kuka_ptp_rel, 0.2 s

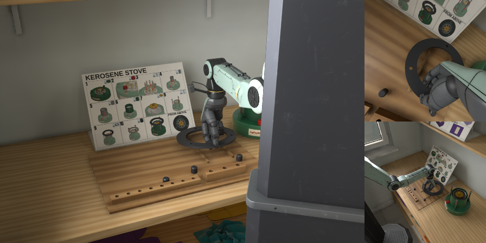R joints -34 23 70 0 -96 6, 470 296 72, -57 -30 -77, 67 36 -64, 15, tips 19 48 146, 30 83 150, 8 81 150, -14 49 75. Torso joints 830. Base. Camera -787 89 721, 88 23 -41, 24 -97 -2

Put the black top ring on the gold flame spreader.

PTP_REL {A1 -0.01, A2 0.02, A3 0.66, A4 0.00, A5 -0.69, A6 0.01}
GRIP(0.4)
SET_thumb({thumb_x 0.7, thumb_y -1.4, thumb_z 1.3})
SET_index({index_x 0.2, index_y -1.5, index_z -0.6})
SET_middle({middle_x 0.6, middle_y -1.0, middle_z -0.3})
SET_ring({ring_x 0.0, ring_y 0.5, ring_z -1.8})
